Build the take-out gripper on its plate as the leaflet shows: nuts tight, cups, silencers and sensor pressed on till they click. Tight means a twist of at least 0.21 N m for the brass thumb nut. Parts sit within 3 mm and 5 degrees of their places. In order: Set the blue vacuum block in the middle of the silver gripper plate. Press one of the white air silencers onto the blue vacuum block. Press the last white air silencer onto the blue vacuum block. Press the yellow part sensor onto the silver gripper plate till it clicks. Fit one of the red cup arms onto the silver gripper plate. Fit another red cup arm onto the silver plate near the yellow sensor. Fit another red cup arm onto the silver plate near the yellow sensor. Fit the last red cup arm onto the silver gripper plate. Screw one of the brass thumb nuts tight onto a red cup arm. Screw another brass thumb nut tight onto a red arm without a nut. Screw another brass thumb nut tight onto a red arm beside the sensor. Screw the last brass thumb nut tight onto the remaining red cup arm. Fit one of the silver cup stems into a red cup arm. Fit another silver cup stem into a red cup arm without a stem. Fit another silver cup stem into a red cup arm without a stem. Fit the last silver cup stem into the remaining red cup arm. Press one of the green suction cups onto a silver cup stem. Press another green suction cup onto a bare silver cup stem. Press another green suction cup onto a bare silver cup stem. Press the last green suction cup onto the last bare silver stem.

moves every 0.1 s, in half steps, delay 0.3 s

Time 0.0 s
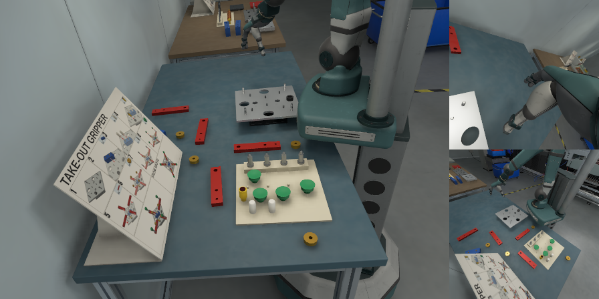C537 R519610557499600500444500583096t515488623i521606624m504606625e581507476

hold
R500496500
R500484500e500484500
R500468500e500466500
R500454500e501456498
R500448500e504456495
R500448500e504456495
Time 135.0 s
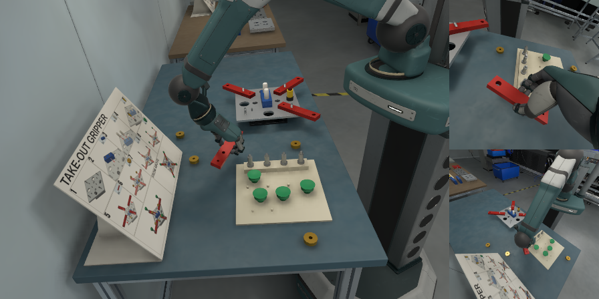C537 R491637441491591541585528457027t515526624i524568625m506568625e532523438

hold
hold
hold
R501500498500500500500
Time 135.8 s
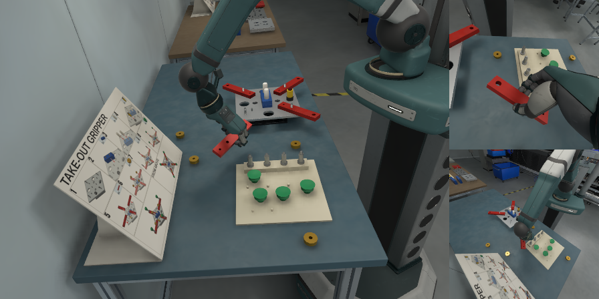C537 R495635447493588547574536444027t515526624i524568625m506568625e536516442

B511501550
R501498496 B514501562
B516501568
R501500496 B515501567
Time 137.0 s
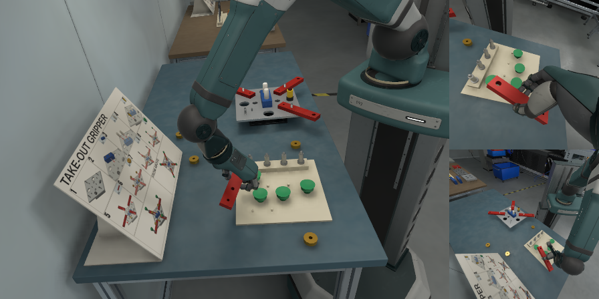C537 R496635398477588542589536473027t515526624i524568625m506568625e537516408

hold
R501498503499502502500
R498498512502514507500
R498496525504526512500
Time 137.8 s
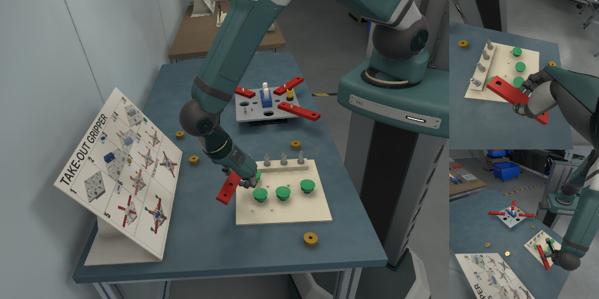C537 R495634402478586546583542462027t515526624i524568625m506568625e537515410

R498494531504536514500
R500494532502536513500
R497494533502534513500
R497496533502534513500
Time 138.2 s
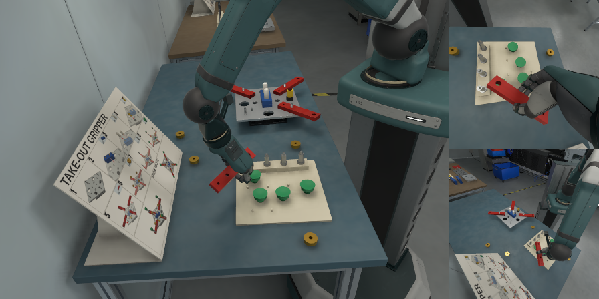C537 R495634410482582554566551444027t515526624i524568625m506568625e538512415

R499496534502536511500
R500494532502536511500
R502494532502536511500
R502496532500536513500
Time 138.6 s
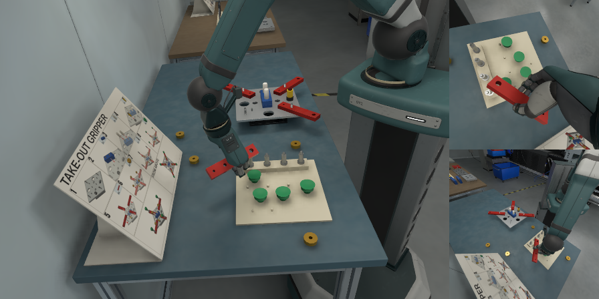C537 R494633417489580559545557431027t515526624i524568625m506568625e539508420

R502496532500536513500
R502496532501534511500
R500494532501534511500
R502494532501536511500
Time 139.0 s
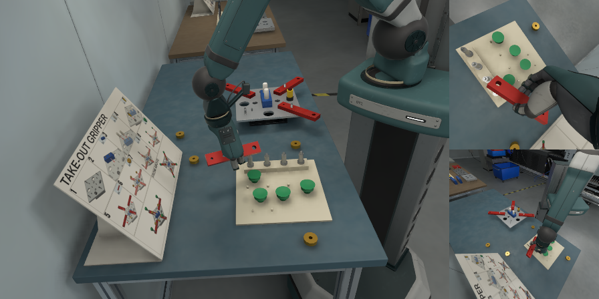C537 R495632424498579561520560423027t515526624i524568625m506568625e541505425

R504494533501536511500
R504496533499536510500
R504496533498536512500
R505496534498536512500
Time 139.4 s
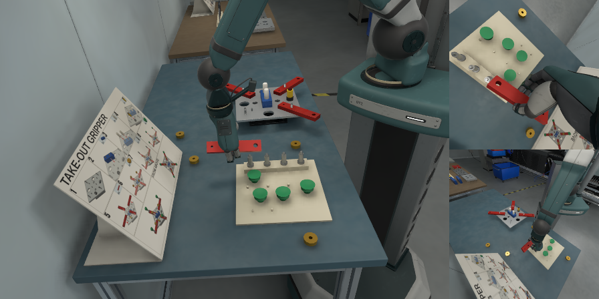C537 R495631431508579560495561421027t515526624i524568625m506568625e543503430

R505494534498536512500
R505494534499536510500
R504494533499536510500
R501494534499536510500
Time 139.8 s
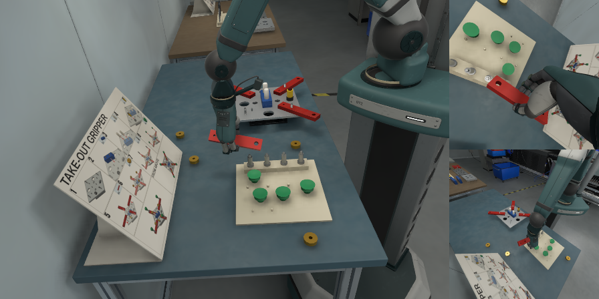C537 R497631438516581556469558425027t515526624i524568625m506568625e546500434

R501496534499536510500
R500496536498536512500
R499496535498536512500
R499496535496534511500
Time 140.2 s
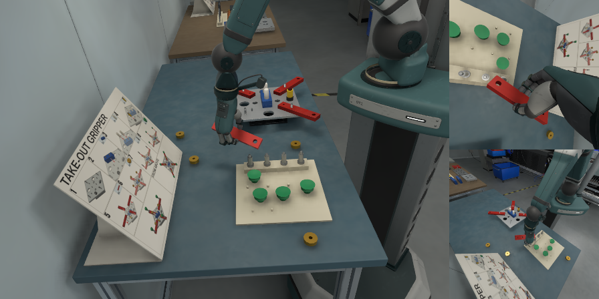C537 R497630444525584549446554435027t515526624i524568625m506568625e548498438

R499496535496534511500
R498496537496536511500
R500496538496536511500
R500496538496536511500
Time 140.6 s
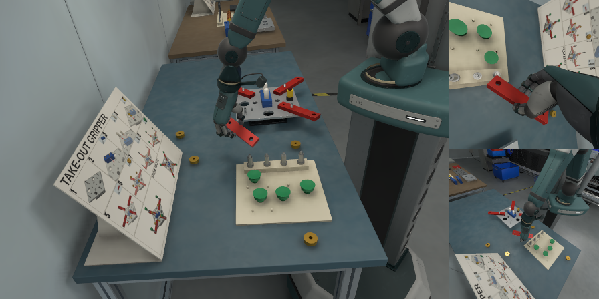C537 R497629451529587540427547450027t515526624i524568625m506568625e550497442

R500496536496534511500
R500498536496534511500
R502498539495534513500
R502496539495536513500
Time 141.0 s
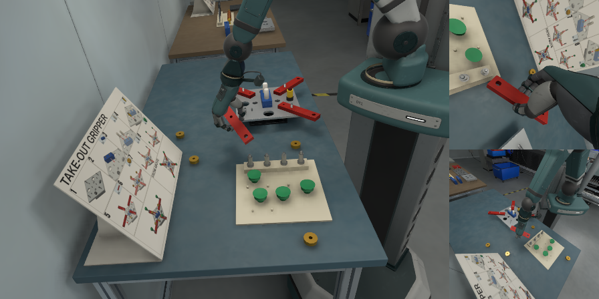C537 R497629458531591529413539470027t515526624i524568625m506568625e552496446

R504496537494536513500
R504496537494534513500
R504496537495534513500
R505496535495532513500
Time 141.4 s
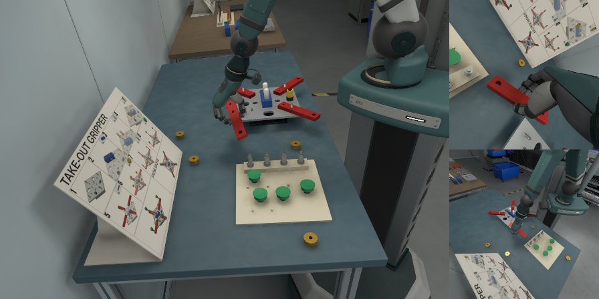C537 R497629465528594518405530492027t515526624i524568625m506568625e554495449

R504498525497520508500
hold
hold
hold
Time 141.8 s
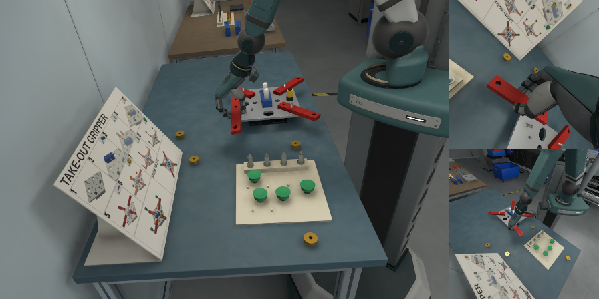C537 R498628471523597507403521514027t515526624i524568625m506568625e556495452

R503498516498514506500
R507498530494528513500
R509496535493534515500
R509496535493534515500t500516496i499491498m500492497
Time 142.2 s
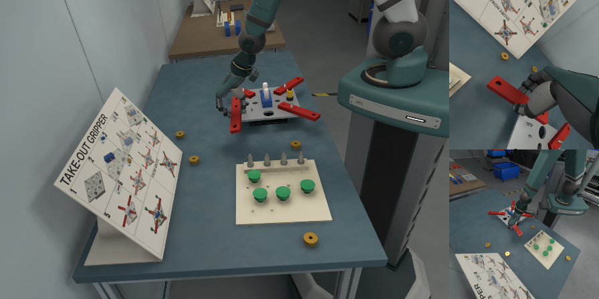C537 R498628472522597507403521515027t515526624i524568625m506568625e556495453

R509496537492534516500
R511498537494534517500
R511498535494532517500
R511498535492532516500
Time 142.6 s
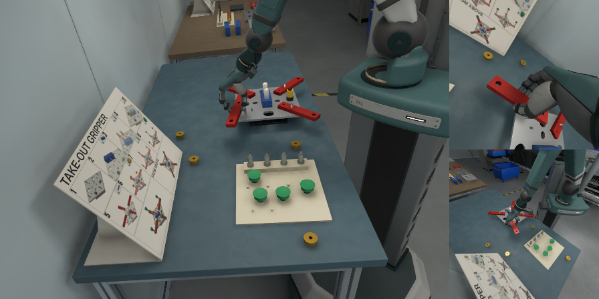C537 R499628479512599497408512538027t515526624i524568625m506568625e558494455

R513498536492534516500
R512502534492532516500
R510520527495524513500
R508536520497516509500
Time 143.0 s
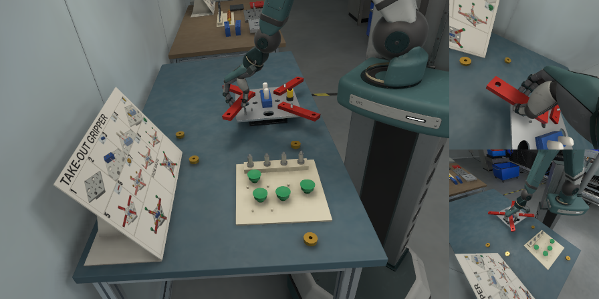C537 R500628486499600490419504558027t514526624i524568625m506568625e559495459

R505530510498510506500
hold
hold
R502498501
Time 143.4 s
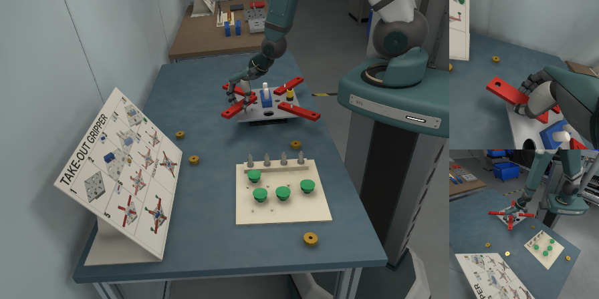C537 R501632490488598487429500571027t514526624i524567625m506568625e557497463

Rt502517495i499492498
hold
hold
R499500497498502499500
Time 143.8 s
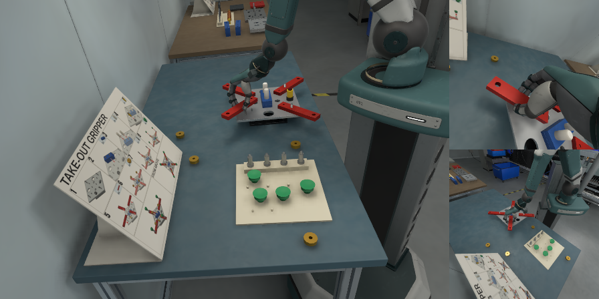C537 R501633491487598487430500571027t514526624i524567625m506568625e555499464

R497500497496504501500
R497500497496504501500
hold
Rt503517496
hold
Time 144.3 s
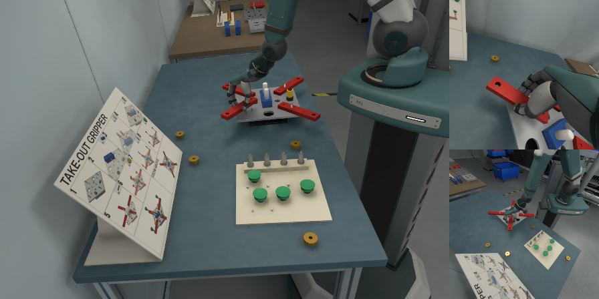C537 R501633490487598486431501572027t514526624i523568625m506568625e555499464

hold
hold
hold
R500502500
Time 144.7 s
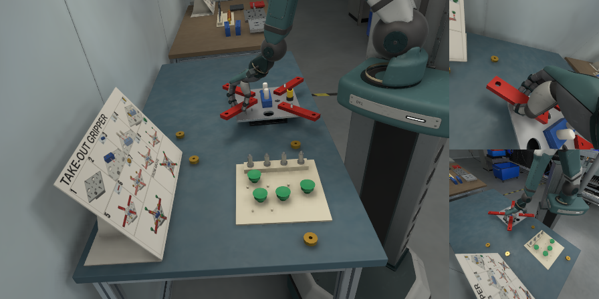C537 R501633490487598485431502573027t515526624i523568625m506568625e555499464

R500506500
R500508500
R500508500
R500510500
R500510500
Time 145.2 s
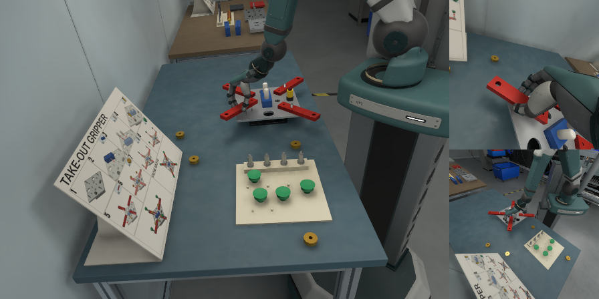C537 R501634490487598485431502573027t515526624i523568625m506568625e555499465

R500510500
R500510500
R500510500
R500510500
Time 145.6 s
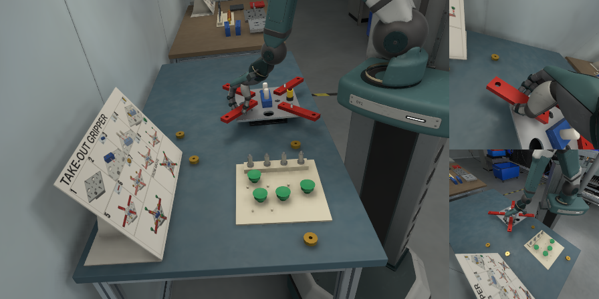C537 R501636490487598485431502573027t515526624i523568625m506568625e553501466

R500510500
R500510500
R500510500
R500510500
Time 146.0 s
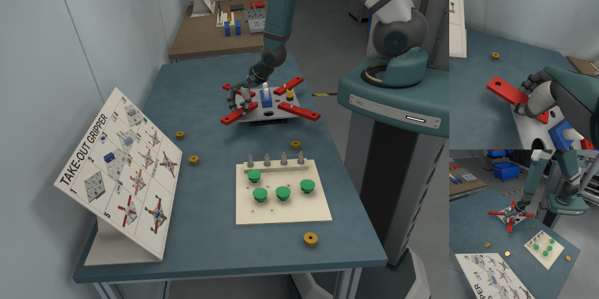C537 R501638490487598485431502573027t515526624i523568625m506568625e551502467

R501510498
R501510498
R501508498
hold
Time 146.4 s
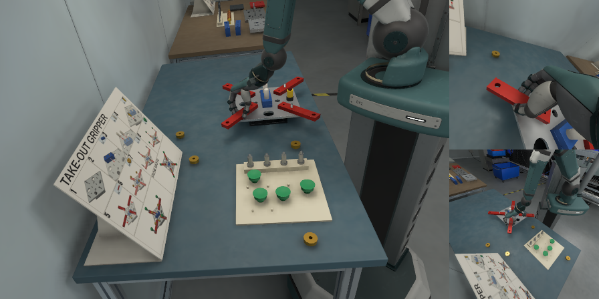C537 R501641490487598485431502573027t515526624i523568625m506568624e549504468

hold
R500502500t502513497i499494499m500494499
Rt501504499i500498499m500498499
Rt500499500i500501500m500501500
Rt500497500i500503500m500503500
R501500498t500495500i500505500m500505500
Rt500492500i500508500m500508500
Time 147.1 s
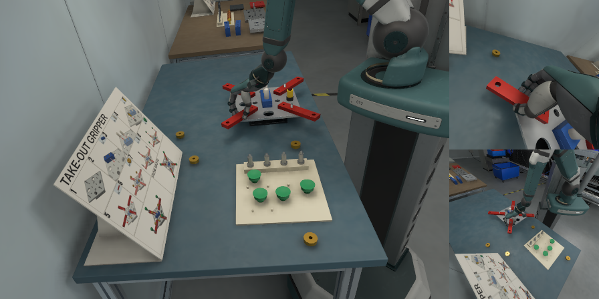C537 R501642490486598485431501573028t515525624i523568625m506568625e549505468

R500500500t500494500i500505501m500509501
Rm500505501
R500496500
R500472500t501500500m500502501
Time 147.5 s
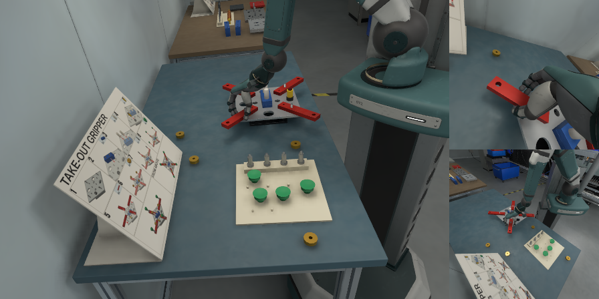C537 R501642490487598485431502573041t515519624i523575625m506575624e549505468

R500450500m500500501
R500458500m500499500
hold
Rm500499499
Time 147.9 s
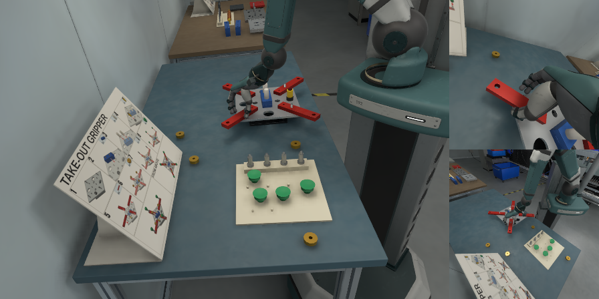C537 R501638490487598485431502573045t515517624i523576626m506578626e550503467

R498500499
Ri500501499m500499500
Rt500497501i500505501m500495498
Rt499488502i497515502m499480488
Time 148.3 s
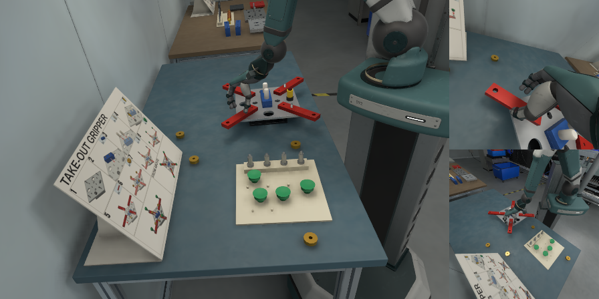C537 R501635490487598485431502573044t515517624i523576626m506577625e554500465

Rt500478500i495523500m499473471
Rt500477498i494522497m500474458
Rt500482497i494515496m501487464
Rt500490498
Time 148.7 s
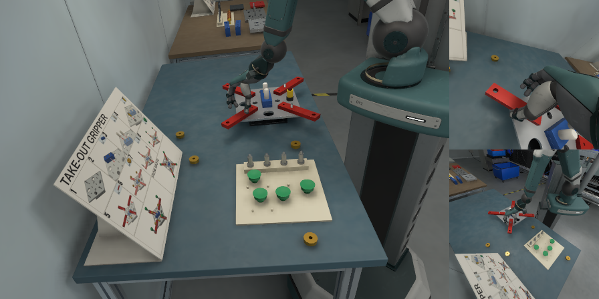C537 R501634490487598485431502573051t515509626i522587628m506563617e554500465

Rm500499492
hold
hold
hold
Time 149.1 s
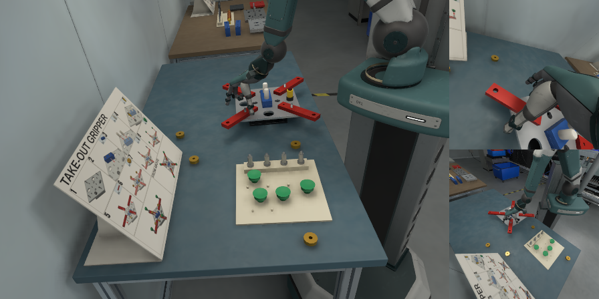C537 R501634490487598485431502573072t515488623i515606624m506544576e554500465

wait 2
R460494501503488497500t500510502i500483502
R418486499506478494500t500512502i500482502
R394484500508474494500t500514501i500485501
R391488499510472495500t500511500i500496500
R389496498510472495500t500509500i500496500
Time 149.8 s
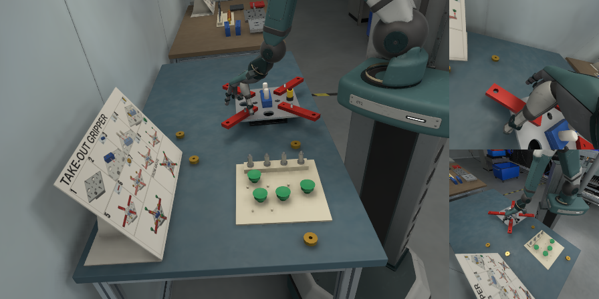C537 R498634490488598486429501571068t515490624i515602625m506543575e553500464

R389506496510474495500t500501500i500499500
R391520497510476497500t500502500i500494500m500500499
R394530496510476497500t500502500i500497500
R396538496510478497500
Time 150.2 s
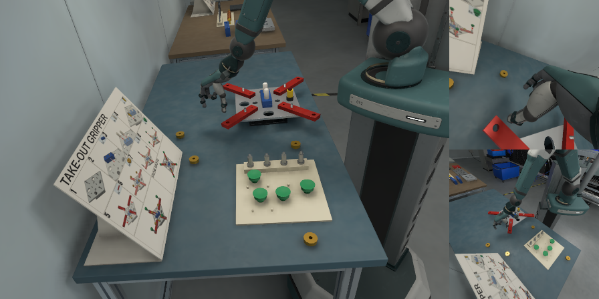C537 R476632490495599491417501555045t515505625i515587626m506543575e546504463

R404544497510480497500t500502500
R433556498506486500500t500502500m500500501
R467562497504494501500t500502500
R490544499t500502500i500495500m500501500
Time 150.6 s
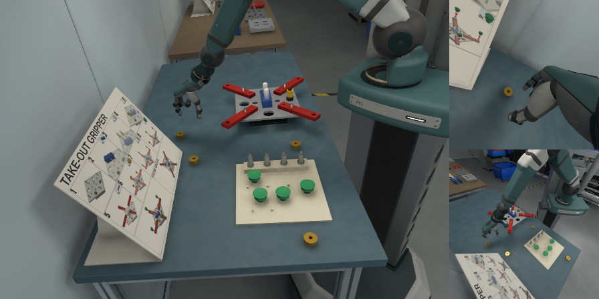C537 R454637490500600497408501540041t515508625i515583626m506543574e534517463

Ri500501500
Rt500503500i500496500m500500499
Rt500500499i500503500m500499500
Ri500502500
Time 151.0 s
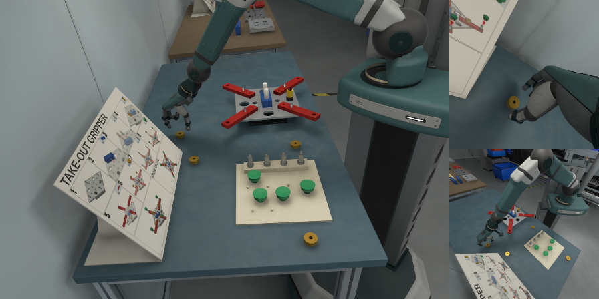C537 R445648490501600500406501534038t515510625i515582626m506543574e527529464

Rt500499500m500500501
hold
hold
R500518500t500505500i500495500
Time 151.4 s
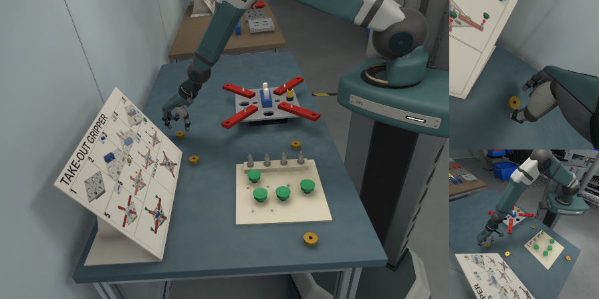C537 R445648490500600500406500534037t515511624i515582626m506543574e527529464

R499536502
R499540502
R499532502t500504500i500495500
R500518500i500495500
Rt500503500i500494500
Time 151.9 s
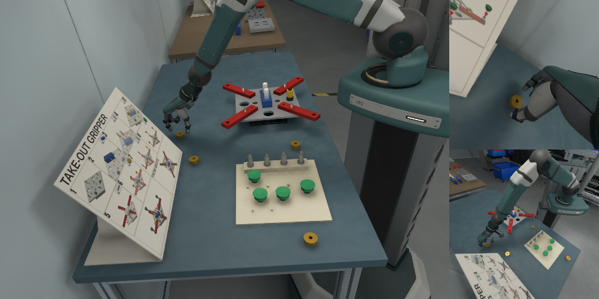C537 R445652490500600500406500534033t515514624i515580626m506544575e525531464

Rt500504500i500494500
Rt500504500i500494500
Rt500504500i500494500
Rt500504500i500494500
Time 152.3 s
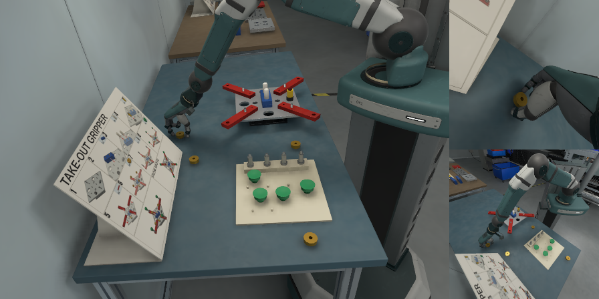C537 R444656490500600500406500534027t515517624i515574626m506544575e524535465

Rt500505500i500494500
Rt500505500i500494500
Rt500502500i500498500
Rt501504499i501493498m500500499
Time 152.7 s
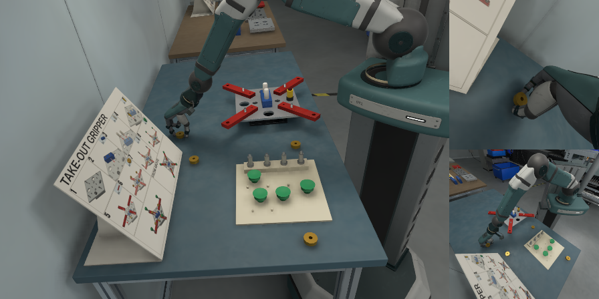C537 R444656490500600500406500534019t515522624i515567626m506544575e524534465

Rt501510498i502489497m500500497
Rt501514496i502486495
R502494501m500500497
R504466499t501515497i501486496m500500497
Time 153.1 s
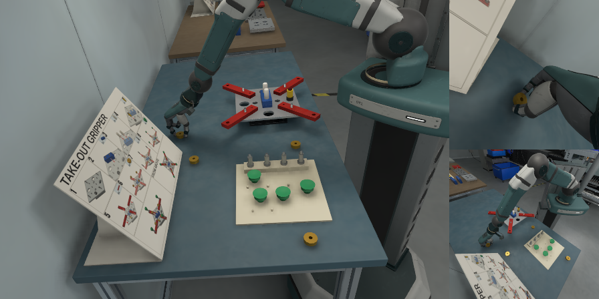C537 R444656490500600500406500534015t515523625i516564626m506544574e524534465

R513438500m500500497
R546430503500502500500i502486496m500500497
R580442506500506500500
R601454507500508500500m500500497
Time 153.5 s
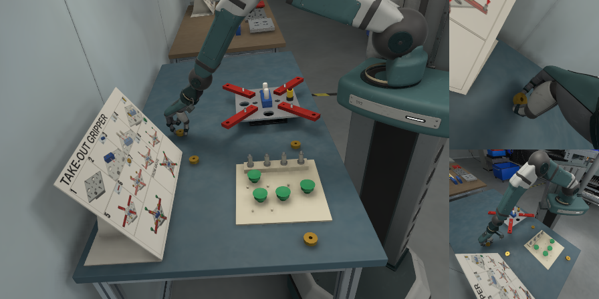C537 R445652490500600500406500534014t515524624i515564625m506544570e525532465

R607462507501510498500
R609466508499510497500m500500497
R609466510499512497500
R611468508499512497500m500500497
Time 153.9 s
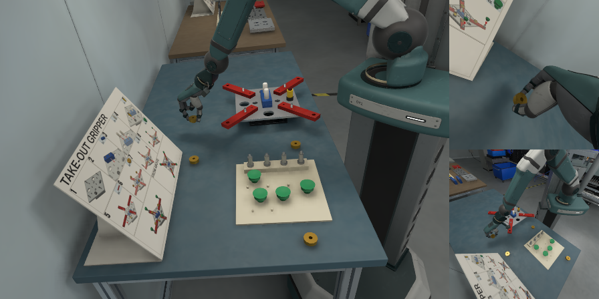C537 R462640491499600500408499539014t515525625i515564626m506544567e534517464

R611468508501512498500
R611470510501514498500
R606476511501514498500
R584500508499512497500
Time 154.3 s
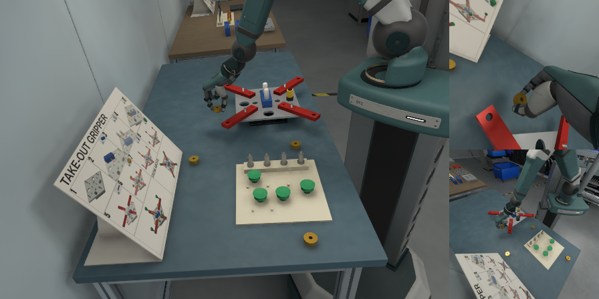C537 R484633493500600500411500546014t515525625i515564626m506544564e547505464

R557524507499508497500
R528524505
R509510505500502500500
hold
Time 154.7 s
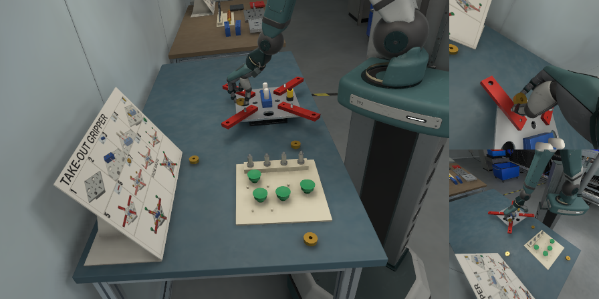C537 R503631494500600500416500554014t515525625i515564626m506544563e558497463

R502500501
hold
hold
hold
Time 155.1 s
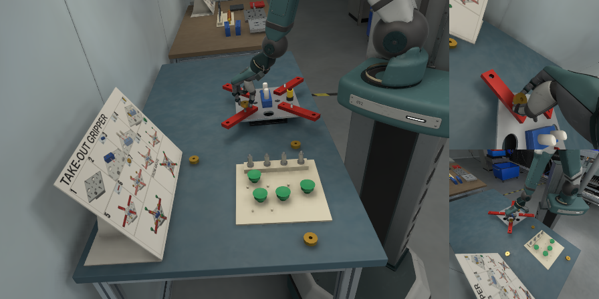C537 R505633494500600500416500555014t515525625i515564626m506544563e557498465

hold
R499504502
R497508503
R497510501
R499510502
